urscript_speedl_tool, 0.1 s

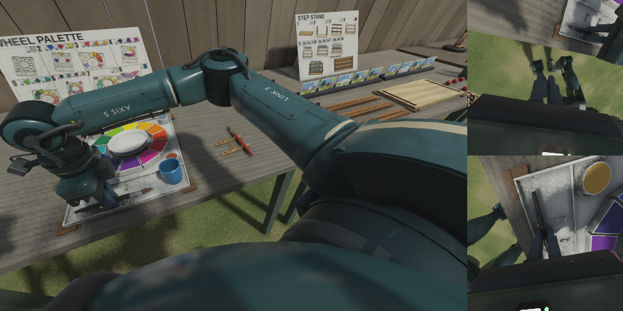R -290 362 209, 0 100 0, -39 0 92, 11. L -392 252 48, 27 96 11, 88 -29 37, 9. Base. Head -39 46. Camera 385, 0 72 70, 100 0 0

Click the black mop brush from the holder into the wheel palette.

speedl(in_tool([-0.005, -0.002, -0.016, 0.00, 0.00, 0.00]), a=5) # right
rq_move(251) # right
speedl(in_tool([0.000, 0.000, 0.000, 0.00, 0.00, 0.00]), a=5) # left
rq_move(233) # left
set_base([0.000, 0.000, 0.00])
set_head([0.00, 0.00])
